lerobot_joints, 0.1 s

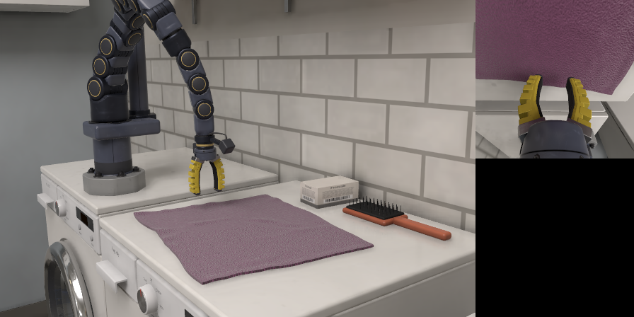R joints -25 15 21 30 -76 10 72, 342 98 62, 3 0 -100, -9 -100 0, 39. Camera 1329 -448 353, -83 53 -20, 54 84 -2
{"j1.pos": -25.4, "j2.pos": 14.5, "j3.pos": 21.0, "j4.pos": 29.7, "j5.pos": -76.3, "j6.pos": 9.9, "j7.pos": 72.4, "grip.pos": 44}

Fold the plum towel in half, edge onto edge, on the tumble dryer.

{"j1.pos": -25.8, "j2.pos": 14.7, "j3.pos": 25.2, "j4.pos": 27.1, "j5.pos": -74.2, "j6.pos": 11.2, "j7.pos": 58.7, "grip.pos": 42}
